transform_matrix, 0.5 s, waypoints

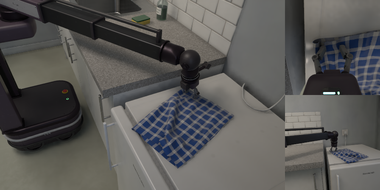R 653 -912 861, 27 7 -96, 26 -97 0, 44. Camera 152 -1450 1473, 34 67 -66, 90 -43 3
matrix: 0.928 0.256 0.272 0.653 0.247 -0.967 0.067 -0.912 0.280 0.005 -0.960 0.861; gripper: 0.044

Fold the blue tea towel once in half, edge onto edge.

matrix: 0.848 0.218 0.484 0.654 0.191 -0.976 0.106 -0.915 0.495 0.002 -0.869 0.878; gripper: 0.039
